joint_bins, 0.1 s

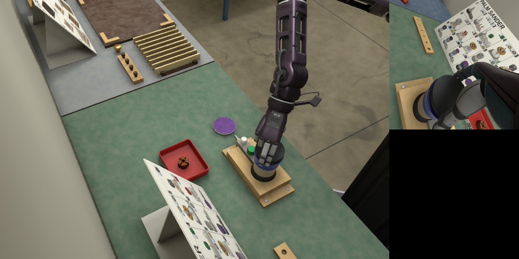R joints 115 57 -148 120 44 -23 57, 445 -190 146, -1 -1 -100, 82 57 -1, 81, tips 13 -11 103, 20 89 104, 5 90 105, -8 34 55, -18 34 49. Torso joints 805. Base. Camera 871 156 861, -31 -55 -78, -87 49 0

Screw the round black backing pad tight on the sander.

128 128 128 123 164 136 81 255 128 128 128 128 128 128 128 128 128 128 128 128 129 127 129 128 128 128 128
